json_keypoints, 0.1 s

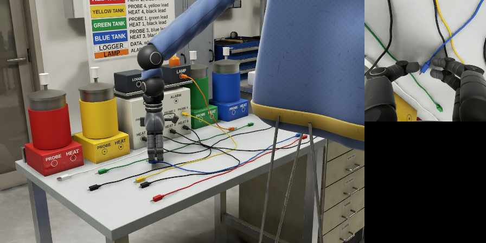R 722 -128 20, 1 1 -100, -68 73 0, 23, tips 0 -24 159, 15 21 160, -15 22 160. Base. Camera -270 896 575, 62 -73 -28, -77 -64 -3
{"arm": {"points": [720.9, -128.6, 140.4, 736.3, -143.6, 20.4, 707.0, -112.3, 20.4], "thumb": [0.0, -23.7, 158.7], "index": [15.2, 21.3, 159.9], "middle": [-15.2, 22.1, 160.0]}, "base": [0.0, 0.0, 0.000]}

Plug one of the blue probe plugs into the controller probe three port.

{"arm": {"points": [718.0, -127.4, 139.9, 735.7, -142.2, 20.2, 708.0, -109.2, 19.8], "thumb": [0.0, -23.5, 159.5], "index": [15.2, 21.6, 160.1], "middle": [-15.2, 21.9, 160.4]}}
